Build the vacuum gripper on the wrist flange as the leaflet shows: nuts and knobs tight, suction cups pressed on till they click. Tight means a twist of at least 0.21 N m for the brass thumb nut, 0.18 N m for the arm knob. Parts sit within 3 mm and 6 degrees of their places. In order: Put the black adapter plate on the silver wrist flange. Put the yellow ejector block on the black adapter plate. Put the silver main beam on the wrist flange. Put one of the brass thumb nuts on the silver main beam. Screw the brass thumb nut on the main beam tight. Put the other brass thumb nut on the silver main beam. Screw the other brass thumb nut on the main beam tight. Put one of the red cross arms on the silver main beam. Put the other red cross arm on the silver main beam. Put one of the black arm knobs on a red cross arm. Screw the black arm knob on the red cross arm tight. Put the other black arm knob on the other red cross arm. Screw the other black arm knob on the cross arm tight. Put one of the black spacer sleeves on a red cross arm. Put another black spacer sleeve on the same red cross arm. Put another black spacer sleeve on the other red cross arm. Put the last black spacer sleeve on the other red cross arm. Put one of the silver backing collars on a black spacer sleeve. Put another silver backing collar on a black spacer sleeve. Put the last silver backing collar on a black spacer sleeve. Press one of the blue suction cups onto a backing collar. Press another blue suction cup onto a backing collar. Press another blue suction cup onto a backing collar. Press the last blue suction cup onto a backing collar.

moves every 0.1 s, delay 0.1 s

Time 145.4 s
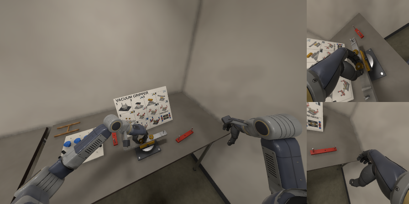C537 R591608326500600499533500594072t515503624i521591625m504590625r487591621l472591609e602616255 L481641339500600500408500460019t519470624i524436625m505437624r491460559l479461554e403610278

L500500498500540500500t497469487m500513494
L500500496500540500500t492471488i498518493m500511495l500499499
L500500495500540501500t487473489i497517494m500508496r500499499l500499499
L499500496500540501500t483476490i497518494m500506497e520478530
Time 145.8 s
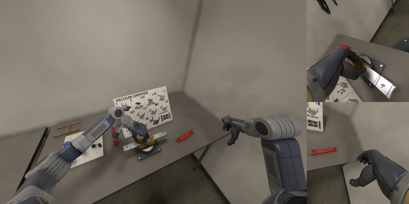C537 R591608326500600499533501594072t515503624i521591625m504590625r487591621l472591609e602616255 L481641339501600501402500518016t528469623i524436625m505439624r490459557l478459552e406604287

L499500497499536500500t481476491i498517495m501507497r500498499l500499499
L499500495499522500500t484475490i498519494
Lt484475490m501504498
Lt483476490i497519494m501502499l501500500
